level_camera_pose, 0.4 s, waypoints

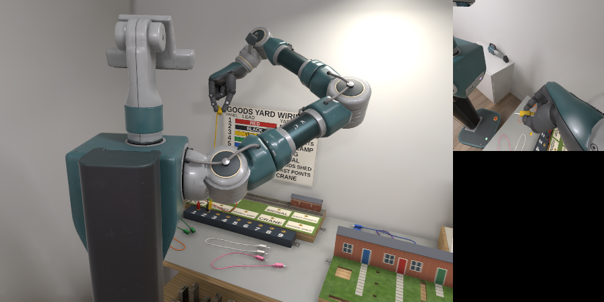R -15 181 987, -7 94 -35, -98 0 19, 1, tips 11 35 124, 17 56 126, 7 45 63, -10 43 55, -22 42 51. Camera 675, 1 30 95, 100 -2 0
R496545497493594465402500519001t500500500i500500500m500500500r500500500l500500500

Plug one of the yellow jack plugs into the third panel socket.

R486557497499600493400500507000t503517495i503484494m500500501
